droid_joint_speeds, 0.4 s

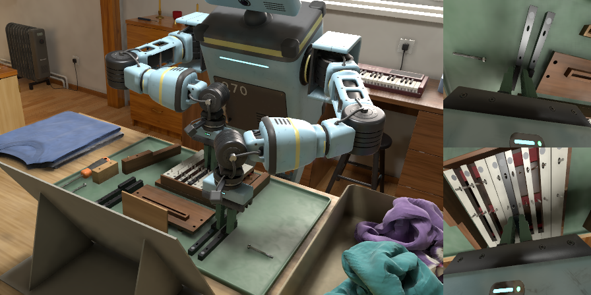R joints 110 10 -95 110 83 -87 101, 363 24 65, 0 -1 -100, 0 -100 1, 10. L joints 106 35 -90 87 83 -84 52, 557 194 37, 0 0 -100, 0 -100 0, 17. Torso joints 416. Base. Camera 1267 585 649, -77 -45 -44, -53 85 5

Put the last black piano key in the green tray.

[0.11, 0.15, 0.14, 0.15, 0.16, -0.11, -0.02, 1.00, 0.14, 0.04, 0.04, 0.25, 0.10, -0.14, 0.19, 0.85, 0.002, 0.000, 0.000, 0.000]
